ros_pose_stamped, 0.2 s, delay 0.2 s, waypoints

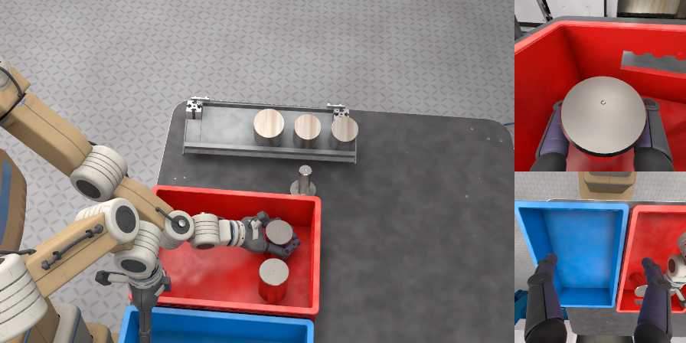R 406 -45 234, 0 0 -100, 0 100 0, 126, tips 0 -74 146, 0 74 147. L 661 261 48, 86 29 -41, 32 -95 -1, 0, tips 0 15 142, 0 -1 138. Camera 631 -527 1329, -5 60 -80, 99 10 2
right_pose: {position: {x: 0.4060, y: -0.0450, z: 0.2343}, orientation: {x: 0.000, y: -1.000, z: 0.001, w: 0.000}}
right_gripper: {position: 0.1261}
right_thumb: {thumb_x: 0.0000, thumb_y: -0.0744, thumb_z: 0.1461}
right_index: {index_x: 0.0000, index_y: 0.0736, index_z: 0.1467}
left_pose: {position: {x: 0.6606, y: 0.2614, z: 0.0482}, orientation: {x: -0.830, y: -0.135, z: -0.534, w: 0.090}}
left_gripper: {position: 0.0000}
left_thumb: {thumb_x: 0.0000, thumb_y: 0.0147, thumb_z: 0.1418}
left_index: {index_x: 0.0000, index_y: -0.0009, index_z: 0.1382}

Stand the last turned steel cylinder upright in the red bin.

right_pose: {position: {x: 0.4057, y: -0.0453, z: 0.2340}, orientation: {x: 0.000, y: -1.000, z: 0.001, w: 0.000}}
left_pose: {position: {x: 0.6575, y: 0.2563, z: 0.0411}, orientation: {x: -0.840, y: -0.137, z: -0.517, w: 0.089}}
left_thumb: {thumb_x: 0.0000, thumb_y: -0.0043, thumb_z: 0.1329}
left_index: {index_x: 0.0000, index_y: 0.0224, index_z: 0.1247}
